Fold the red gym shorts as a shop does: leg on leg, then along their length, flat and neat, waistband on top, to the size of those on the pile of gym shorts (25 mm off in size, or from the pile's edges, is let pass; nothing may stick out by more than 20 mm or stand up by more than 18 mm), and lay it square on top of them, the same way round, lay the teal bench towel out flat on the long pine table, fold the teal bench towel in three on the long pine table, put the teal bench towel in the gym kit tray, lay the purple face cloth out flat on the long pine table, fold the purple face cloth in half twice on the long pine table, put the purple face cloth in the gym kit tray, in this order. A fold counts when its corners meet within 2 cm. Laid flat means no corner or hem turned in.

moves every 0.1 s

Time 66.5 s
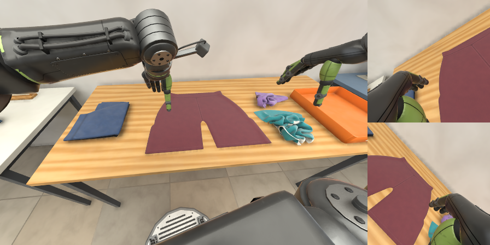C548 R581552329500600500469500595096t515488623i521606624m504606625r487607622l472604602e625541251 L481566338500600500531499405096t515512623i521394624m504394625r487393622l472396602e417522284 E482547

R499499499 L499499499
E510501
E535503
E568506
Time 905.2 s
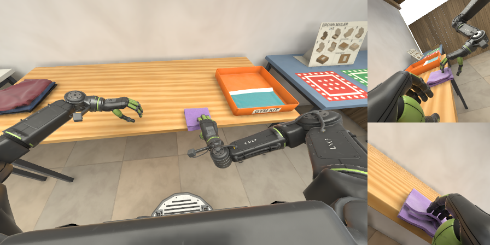C552 R516630340486581557490442581067t515506624i521588625m504587625r487588621l472590609e596575301 L443610341555584494420550467031t515476624i521430625m504430625r487430622l472427609e376574267 E495552

R501504496
R501502496
R501501495
R501500495m501499500
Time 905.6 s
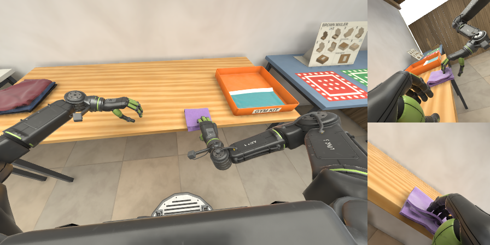C552 R516631339486581556490442581068t515506624i521588625m504588625r487588621l472590609e596576301 L443610341555584494420550467031t515476624i521430625m504430625r487430622l472427609e376574267 E495552

R501500495i500499501
R501500495
R501500495
Ri500498500m500498500
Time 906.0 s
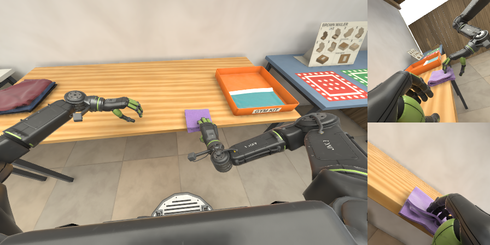C552 R517631337486581556490442581068t515506624i521588626m504589625r487588621l472590609e597577300 L443610341555584494420550467031t515476624i521430625m504430625r487430622l472427609e376574267 E495552

R501499498
R501498499501500500500
R501496499m500498500e499496503
R500495499501500500500m500498500
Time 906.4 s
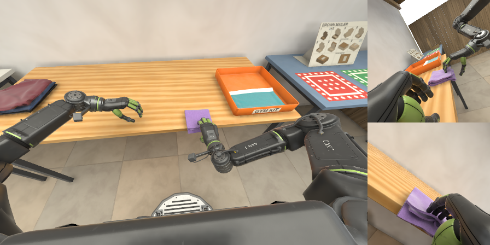C552 R517631336486581557490441580067t515506624i521587626m504588625r487588621l472590609e596576301 L443610341555584494420550467031t515476624i521430625m504430625r487430622l472427609e376574268 E495552

R500493500
R500492500501500500500i499500500
R501493499i500501500m499500500
R501494499501500500500m500501500
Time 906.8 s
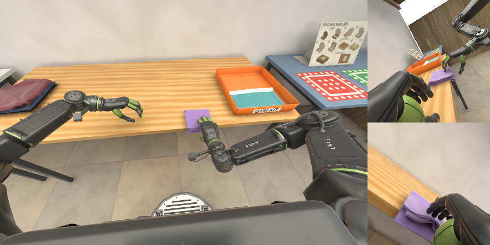C552 R517628336486580558490441580066t515506624i521587626m504587625r487588621l472590609e597575301 L443609341555584494420550467031t515476624i521430625m504430625r487430622l472427609e376574267 E495552

Rm500501500
hold
hold
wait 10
R500493499499502500500t500501500i500499500l500499500
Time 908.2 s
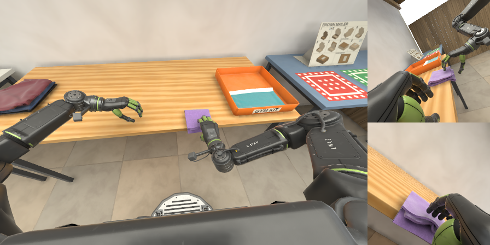C552 R517627337486580558490440580067t515506624i521588626m504587625r487588621l472590609e597575301 L443609341555584494420550467031t515476624i521430625m504430625r487430622l472427609e376574267 E495552

R500488499497504500500i500500499r500499500
R500486498495505501500t500506500i500498500m500498500
R500486498494506500500t500501500i500499500m500499500r500498500l500501499
R500485498494507500500t500501500m500499500r500499500
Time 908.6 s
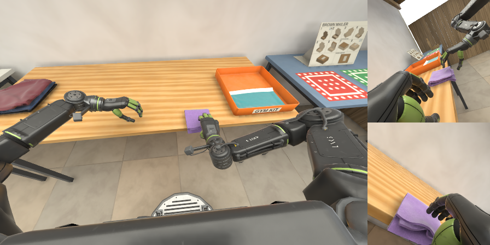C552 R517622336491584553497447584062t515509624i521586625m504586625r487587621l473585610e596573302 L443609341555584494420550467031t515476624i521430625m504430625r487430622l472427609e376574267 E495552

R500485498494507500500t500501500i500499500r500498500l499502499
R500486499494507500500t501500500i500499500m500499500r500499500l499503499e492492508
R500488500493507500500t500501500r500499500l499502499
R500491500493508500500i500499500m500498500
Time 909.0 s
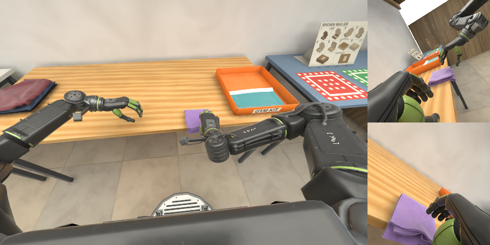C552 R517617336496589545507455589061t515509624i521585625m504586625r487586621l473584611e593570305 L443609341555584494420550467031t515476624i521430625m504430625r487430622l472427609e376574267 E495552

R500495500494509501500t500501500m499500500r500499500
R500498501495511502500i500499500m500499500
R501499502496511502500r500499500l499503498
R501498503496511502500i500499500m500498500
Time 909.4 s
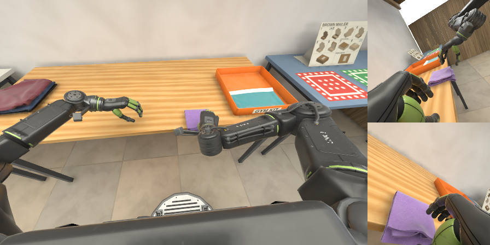C552 R517616336500592538521463590060t515510624i521584625m504585625r487585621l473583611e588572307 L443609341555584494420550467031t515476624i521430625m504430625r487430622l472427609e376574267 E495552

R501498503496512502500t500501500m500499500r500499500l499503498
R501499504496512502500i500499500m500499500l499502499
R500499506495512502500t500501500r500499500l499502498e488502505
R501499507495512502500i500499500m500499500e489500505
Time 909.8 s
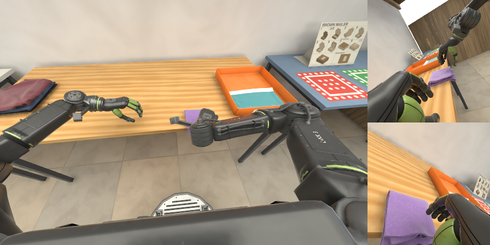C552 R517616339503595531539470587058t515511624i521584625m504584625r487584621l473583611e583574309 L443609341554584494420550467031t515476624i521430625m504430625r487430622l472427609e376574267 E495552

R501498507496512502500t500501500r500499500e489496506
R501499507496512503500i500499500m500499500e489488508
R501498508496513503500t500502500r500499500e488484509
R501498508495513503500t500501500i500499500m500499500e489485508
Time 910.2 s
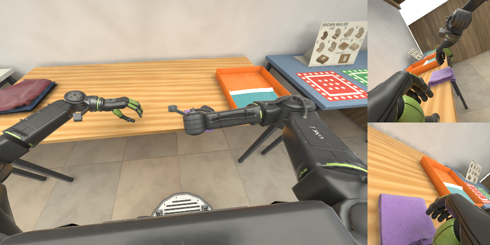C552 R517616342505597524555477580056t515512624i521583625m504583625r488583621l472585609e578570312 L443609341555584494420550467031t515476624i521430625m504430625r487430622l472427609e376574267 E495552

R501498508495512503500t500501500r500499500l500499500e489488506
R501498508495512502500i500499500m500499500e489487506
R501498507495512502500t500501500r500499500e490490505
R501498506497513503500i500499500m500499500e490493504
